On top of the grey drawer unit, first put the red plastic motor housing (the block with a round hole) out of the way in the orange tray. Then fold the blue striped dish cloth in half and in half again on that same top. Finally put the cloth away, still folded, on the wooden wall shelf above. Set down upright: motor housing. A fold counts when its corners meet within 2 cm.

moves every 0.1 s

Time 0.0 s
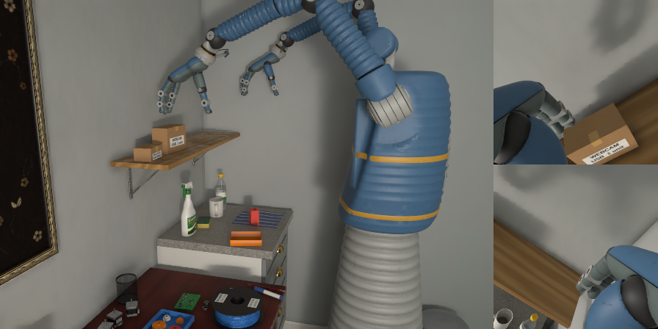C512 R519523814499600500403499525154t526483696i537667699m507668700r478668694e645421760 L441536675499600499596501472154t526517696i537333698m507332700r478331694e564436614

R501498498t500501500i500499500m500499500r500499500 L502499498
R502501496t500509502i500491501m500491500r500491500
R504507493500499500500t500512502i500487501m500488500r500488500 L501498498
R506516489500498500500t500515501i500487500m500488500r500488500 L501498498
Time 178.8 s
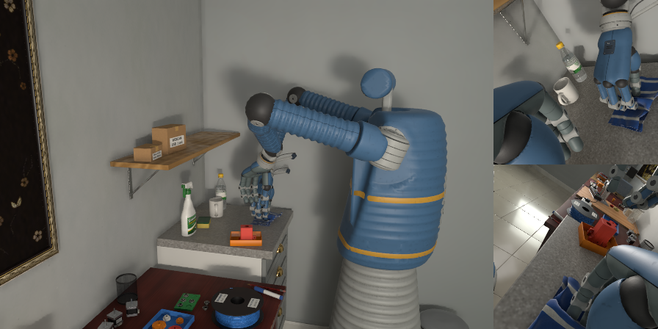C512 R527690777499600498469498405023t527549697i537598699m507598699r478594694e571528780 L516648710498600500556501417041t527459698i537392699m507392699r478391694e517529587

R502501499t501514497i500493498m500496499
Rt502522494i500488497m500494498
R502501499t502520494i500489497m500494498r500499500
Rt501513496i499492498m500495499r500498500
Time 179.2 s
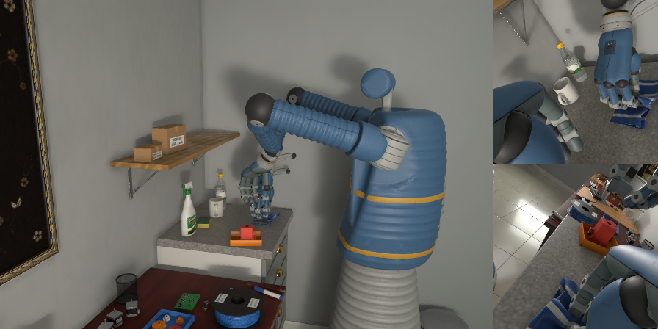C512 R527690777499600498469498405000t528565694i537590697m507591697r478593694e571528780 L516648711498600500556501417041t527459698i537392699m507392699r478391694e517529587

R502501499i499493498m500496499r500497500
Rt501511497i500492498r500497500
Rt501512496i500491497m500497499r500497500
Ri500490497
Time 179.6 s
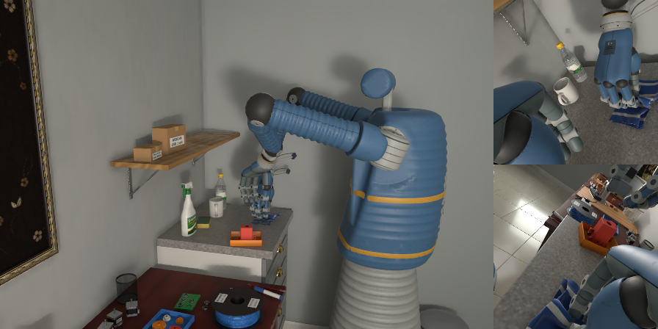C512 R527690777499600498469498405000t528566694i537590698m507587696r478589694e571528780 L516648710498600500556501417041t527459698i537392699m507392699r478391694e517529587

Rt501513496m500497500r500498500
hold
Ri499489497r500498500
Rt501514495m501497500
Ri499488497r500498500
Rt502515495i500488496
R501498499500500500500t502516495i500488496m500497499r500498500
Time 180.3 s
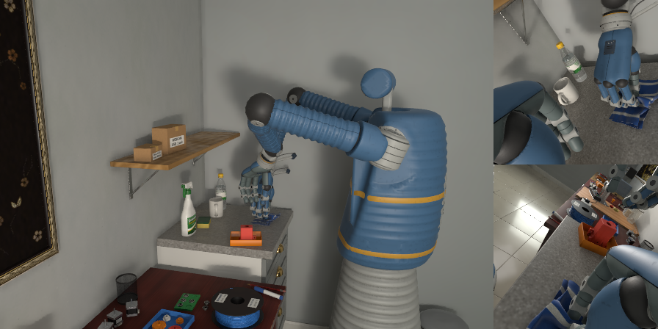C512 R527690777499600498469498405000t527565695i537589699m508585698r478586694e571528780 L516648710498600500556501417041t527459698i537392699m507392699r478391694e517529587

Rt502517494i500487496
R502498498m500497499
R502495498t501517494m500496499r500499500
R502492498
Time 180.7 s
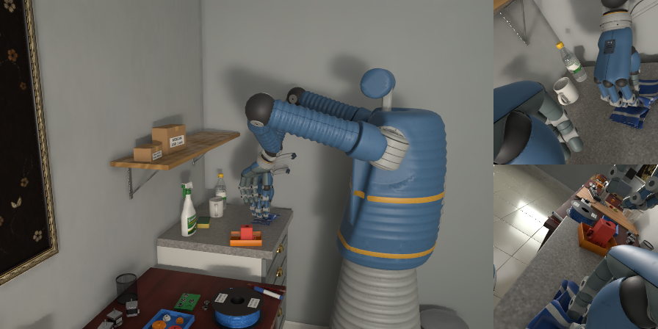C512 R527690777499600497469497405000t528565695i538589699m507584698r478584694e571528780 L516648711498600500556501417041t527459698i537392699m507392699r478391694e517529587

R502487499i498486495r500499500
R501484499t502518493m500496498r500499500
R500481499r500499500
R500481499
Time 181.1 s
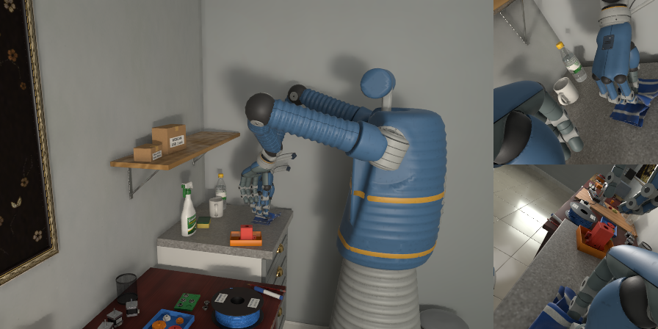C512 R527686777499600498469497405000t527565696i536589700m507584698r478583694e572524779 L516648711498600500556501417041t527459698i537392699m507392699r478391694e517529587

R501482498i500485495
R501484499
R501488499
R500492499t502519493r500499500
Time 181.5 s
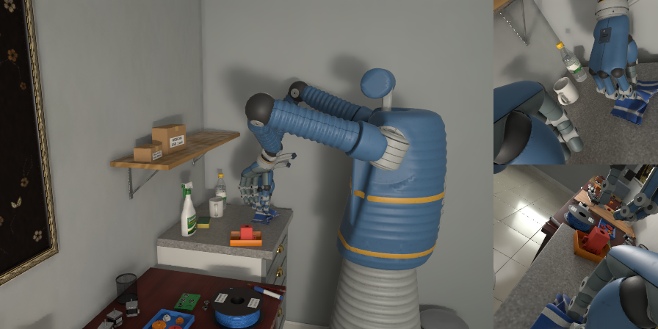C512 R527681777499600498469497405000t527565696i537588700m507583698r478583694e573520777 L516648710498600500556501417041t527459698i537392699m507392699r478391694e517529587

hold
hold
hold
hold
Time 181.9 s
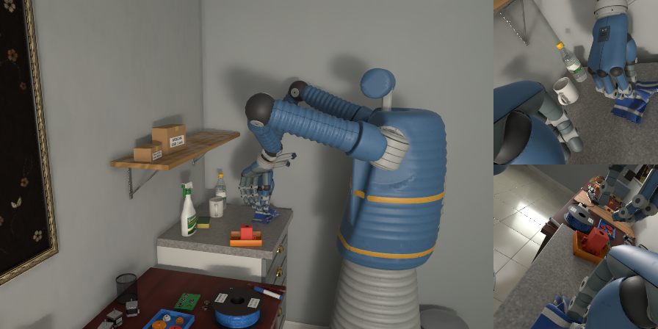C512 R527680777499600498469497405000t527565696i537588700m507583698r478582694e573520777 L516648711498600500556501417041t527459698i537392699m507392699r478391694e517529587

R501494499
R501489499
R501480499501501501500e503491498
R502474498e505486496
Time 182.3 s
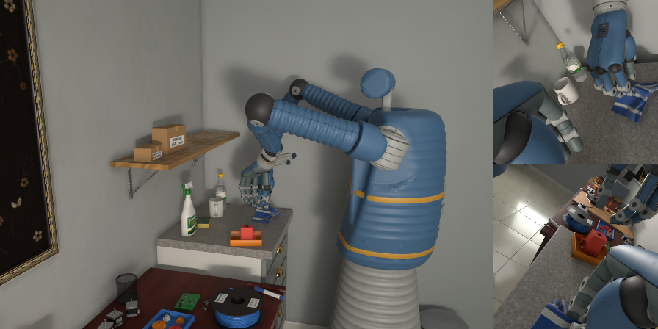C512 R527676777499600498469498405000t527565696i537588700m507583698r478582694e574517776 L516648711498600500556501417041t527459698i537392699m507392699r478391694e517529587

R502468499501502500500e506482494
R501466500500502499500
R500468500500502499500
R499472500500502499500
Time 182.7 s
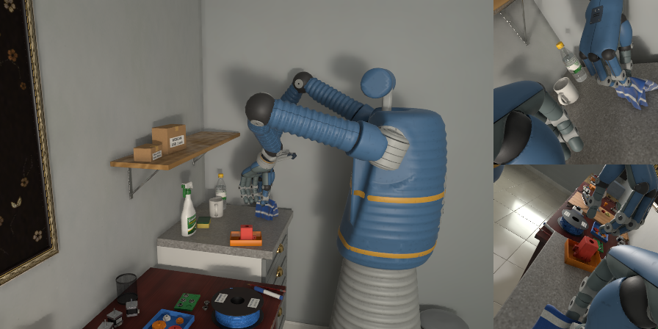C512 R527665777499600498466498406000t527565696i537588700m507583698r478582694e577509774 L516648710498600500556501417041t527459698i537392699m507392699r478391694e517529587

R499478499500504499500
R498483499500507500500
R498487498500511500500
R497489499500514500500
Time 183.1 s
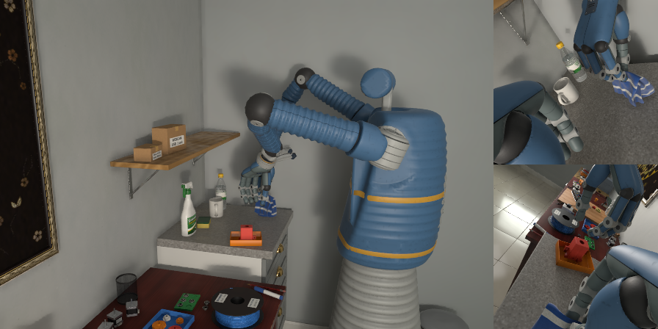C512 R526660777499600499458498409000t527565696i537588700m507583698r478582694e580504772 L516648711498600500556501417041t527459698i537392699m507392699r478391694e517529587

R496489499500516500500
R495490500499517500500e507495505
R493491500499517501500
R492492500499517501500
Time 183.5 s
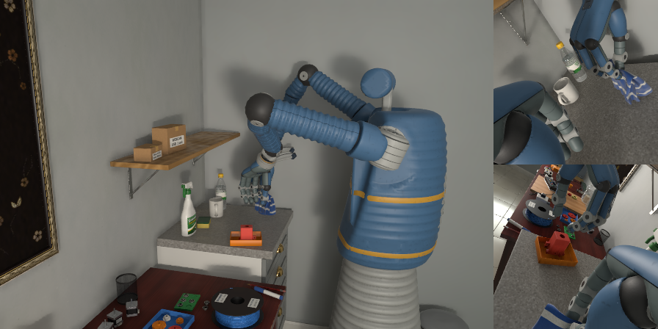C512 R524658778498600498440498420000t527565696i537588700m507583698r478582694e583500773 L516648710498600500556501417041t527459698i537392699m507392699r478391694e517529587

R491493500500516501500
R491493500500516501500
R492494500500516501500
R493495500499517501500
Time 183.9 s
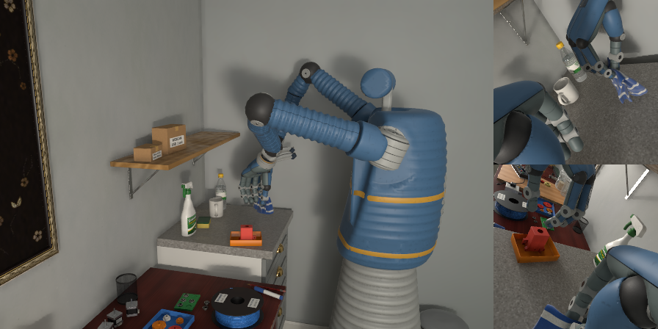C512 R520656779498600498426497433000t527565696i537588700m507583698r478582694e586497773 L516648710498600500556501417041t527459698i537392699m507392699r478391694e517529587

R493496500499517502500
R493497500499517502500
R493498500500516502500e507501511
R494498499500516502500e507501511
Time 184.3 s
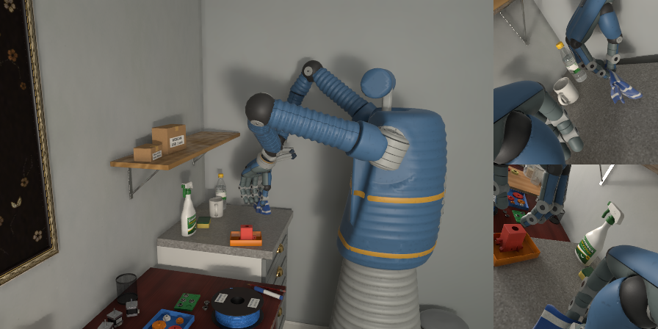C512 R517656779496600498414495449000t527565696i537588700m507584698r478582694e589495775 L516648711498600500556501417041t527459698i537392699m507392699r478391694e517529587

R493498499500516503500e506501510
R494498500500516503500
R494498499500516503500
R495498499500516502500
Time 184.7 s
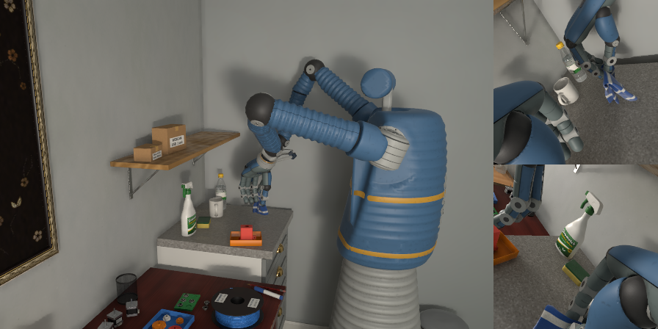C512 R515656780493600498406493468000t527565696i537588700m507584698r478582694e592493777 L516648711498600500556501417041t527459698i537392699m507392699r478391694e517529587

R494498499500516502500
R494499499500516502500
R494499499500517502500
R495500499501517502500
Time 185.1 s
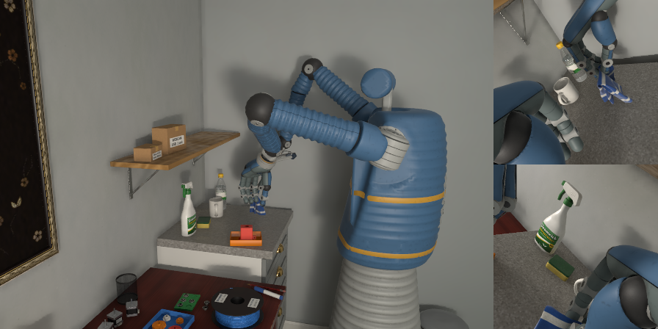C512 R513656780491600499402491485000t527565696i537588700m507584698r478582694e588492770 L516648710498600500556501417041t527459698i537392699m507392699r478391694e517529587

R494499499501517502500
R495500498501516502500
R494499499500516502500
R495499499500516501500
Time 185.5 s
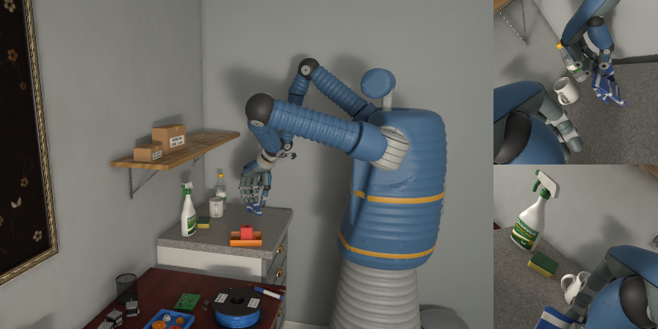C512 R510656781488599501401488507000t527565696i537588700m507584698r478582694e582492757 L516648710498600500556501417041t527459698i537392699m507392699r478391694e517529588

R494499499500515501500
R495499498501513501500m501495498
R496499498501510501500
R498498498501507501500
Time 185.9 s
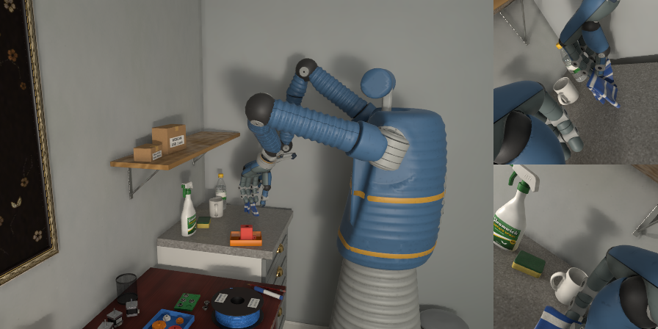C512 R508656781487599503403487522000t527565696i537588700m508584698r478582694e577494747 L516648710498600500556501417041t527459698i537392699m507392699r478391694e517529588

R499498499501504500500
R500498499501502500500
hold
hold
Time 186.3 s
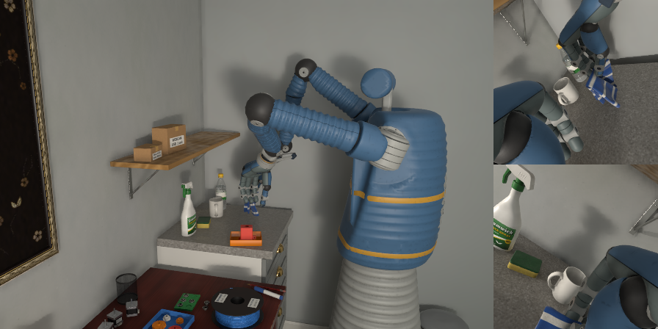C512 R508656781487599504404487525000t527565696i537588700m508584698r478582694e576494744 L516648711498600500556501417041t527459698i537392699m507392699r478391694e517529588

hold
hold
hold
hold
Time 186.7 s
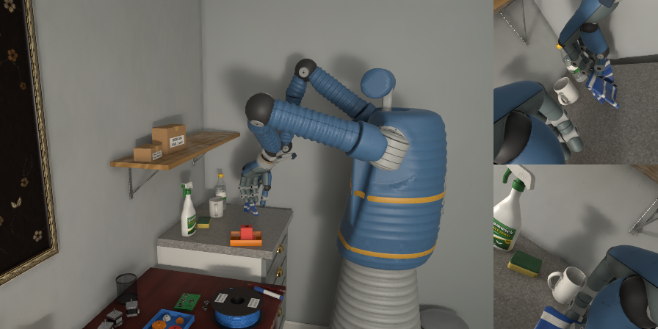C512 R508656781487599504404486525000t527565696i537588700m508584698r478582694e576494743 L516648710498600500556501417041t527459698i537392699m507392699r478391694e517529588

hold
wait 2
R502499499500500502500
R502500499501500503500
R503501498502500506500
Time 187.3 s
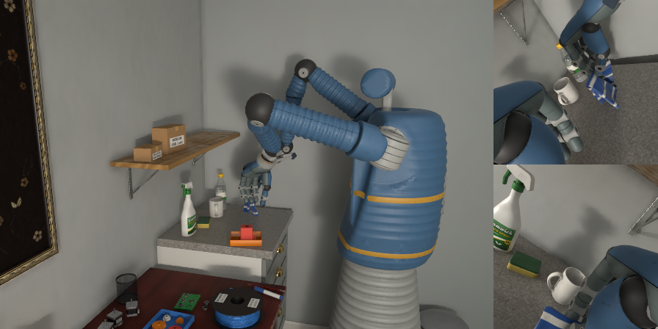C512 R508656781485599504404484525000t527565696i537588700m508584698r478582694e576495743 L516648710498600500556501417041t527459698i537392699m507392699r478391694e517529588

R502502497502500508500
R503503497503500510500
R504505497503500511500
R504505498503500512500
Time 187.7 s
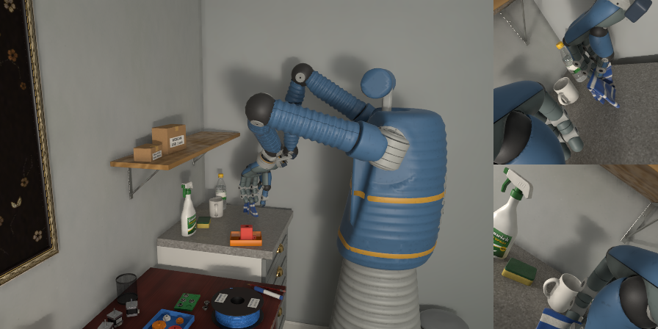C512 R508657781473596508407472524000t527565696i537588700m508584698r478582694e572499741 L516648710498600500556501417041t527459698i537392699m507392699r478391694e517529588

R504506498503500512500
R503505499503500512500
R504506498503500512500
R504506498503500512500
